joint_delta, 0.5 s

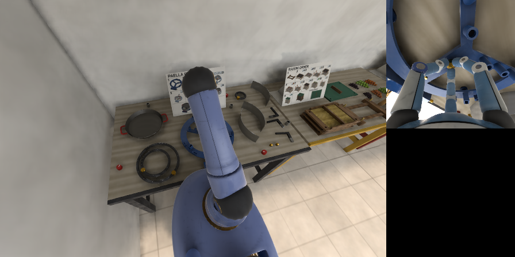R joints -11 46 -29 116 45 29 15, 458 -90 44, 0 0 -100, 41 -91 0, 10, tips 0 -13 145, 12 5 146, -11 8 146. Torso joints 592. Base. Camera 11 132 807, 57 -15 -81, -25 -97 0

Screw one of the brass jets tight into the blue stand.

R446524431501580537729502t500520487i471489480m525482480
